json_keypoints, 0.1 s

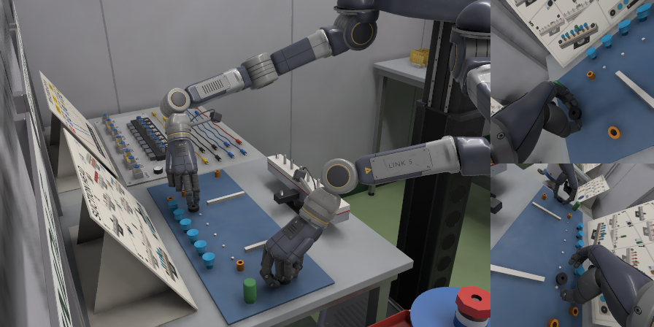R 655 -107 53, -1 0 -100, 27 96 0, 54, tips 15 12 124, 24 81 126, 6 81 126, -10 40 66, -21 39 59. L 585 239 16, 0 0 -100, -100 1 0, 29, tips 15 -24 125, 24 -67 126, 7 -69 125, -10 -40 66, -21 -39 59. Base. Camera 946 848 625, -38 -81 -45, -90 44 -3
{"right": {"points": [655.7, -107.6, 172.8, 645.1, -142.9, 52.8, 664.7, -71.8, 52.8], "thumb": [15.0, 12.4, 124.5], "index": [23.7, 80.9, 125.6], "middle": [6.4, 81.1, 125.6], "ring": [-10.0, 39.9, 66.1], "little": [-21.4, 39.1, 59.3]}, "left": {"points": [585.1, 239.5, 136.1, 560.2, 239.2, 16.2, 609.5, 238.8, 16.1], "thumb": [14.8, -23.7, 124.6], "index": [23.8, -67.4, 125.7], "middle": [6.5, -68.6, 125.4], "ring": [-9.8, -40.2, 66.1], "little": [-20.8, -39.0, 59.2]}, "base": [0.0, 0.0, 0.000]}

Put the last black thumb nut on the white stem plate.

{"right": {"points": [655.7, -107.5, 172.7, 645.2, -142.8, 52.7, 664.6, -71.8, 52.7], "thumb": [14.9, 12.1, 124.5], "index": [23.7, 81.1, 125.6], "middle": [6.4, 81.6, 125.6], "ring": [-10.0, 39.9, 65.8], "little": [-21.0, 39.2, 59.2]}, "left": {"points": [585.2, 239.4, 136.2, 564.8, 239.1, 16.2, 605.0, 238.8, 16.1], "thumb": [14.8, -28.7, 124.6], "index": [23.8, -61.4, 125.7], "middle": [6.5, -63.6, 125.4], "ring": [-9.9, -40.2, 66.2], "little": [-20.6, -39.0, 59.0]}}
